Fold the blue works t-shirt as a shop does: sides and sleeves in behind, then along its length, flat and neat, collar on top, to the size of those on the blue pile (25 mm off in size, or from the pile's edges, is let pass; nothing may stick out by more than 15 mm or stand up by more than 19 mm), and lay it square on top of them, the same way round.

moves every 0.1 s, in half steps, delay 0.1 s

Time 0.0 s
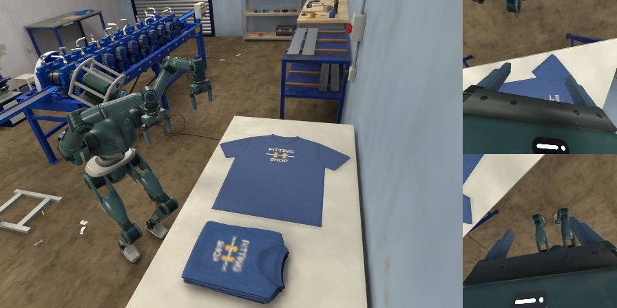C535 R403684547501600500435500424110e333642521 L447682623501600500566500576110e400643680

hold
R500496500 L500496500
R500484500e500484500 L500484500e500484500
R500468500e500466500 L500468500e500466500
R500454500e500458500 L500454500e500456500
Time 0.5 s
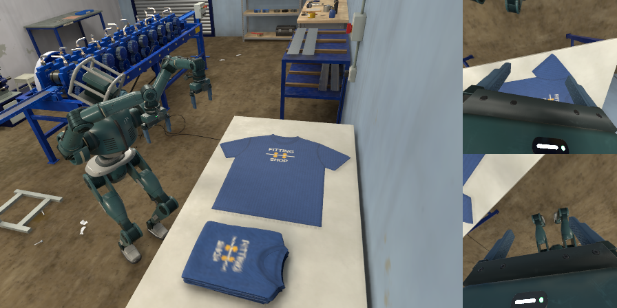C535 R403681547501600500435500424110e333641521 L447679623500600500566500576110e400641680

R500446500e501456504 L500446500e498454497
R500452500e499458503 L500452500e499456498
R500460500e500460500 L500460500e500460500
R500464500e499460498 L500464500e501462502
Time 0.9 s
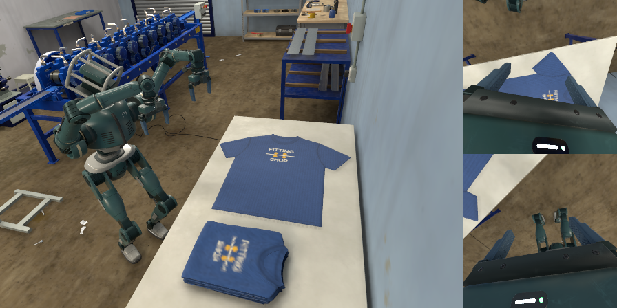C535 R403670547501600500435500424110e333631521 L447668623501600500566500576110e400631680

R500460500e500460500 L500460500e500460500
R500460500e500460500 L500460500e500460500
R500462500e500460500 L500462500e501460502
R500472500e499462496 L500472500e502464503
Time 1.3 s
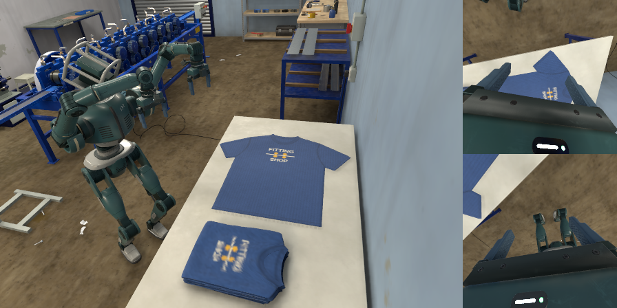C535 R403661547501600500435500424110e333622521 L447660623501600500566500576110e400623680

R500486500e499476496 L500486500e502478503
hold
hold
hold
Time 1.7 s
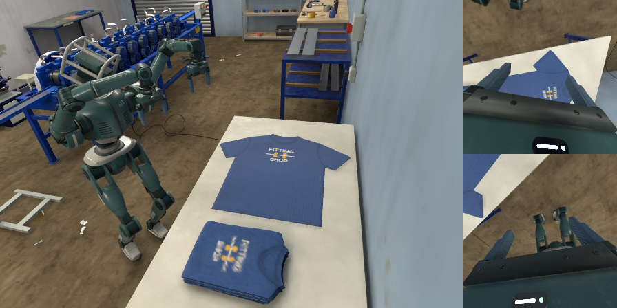C535 R403659547501600500435500424110e333617521 L447657623500600500565500576110e400618680

R500498500
hold
B504503506
B514509519
